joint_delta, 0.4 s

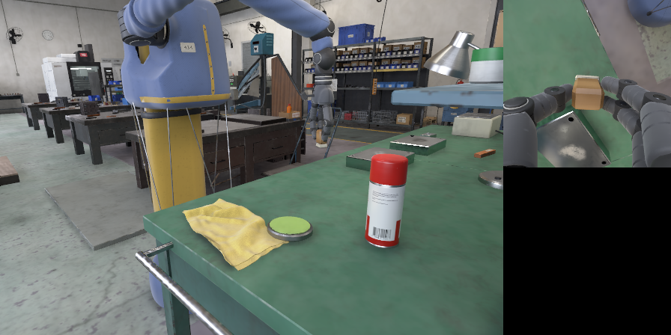R joints 101 6 -113 91 -68 9 28, 750 123 972, 1 0 -100, -84 54 -1, 34, tips 0 -28 176, 15 29 178, -15 29 178. Torso joints 788. Camera 1411 -822 1175, -72 64 -28, 67 74 -3

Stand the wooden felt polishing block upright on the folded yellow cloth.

R513569477503508512394485t500516494i500486496m500487496
